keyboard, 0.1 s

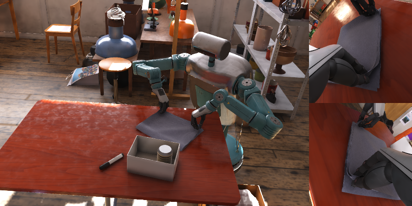R 89 918 1425, -2 100 2, 48 3 -88, 1, tips 15 37 126, 22 53 126, 4 53 128. L 282 915 1276, 8 100 -1, 100 -8 1, 0, tips 15 -38 126, 21 -53 126, 5 -52 126. Camera 1684, 2 52 85, 100 -5 0

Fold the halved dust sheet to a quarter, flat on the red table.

R> x1
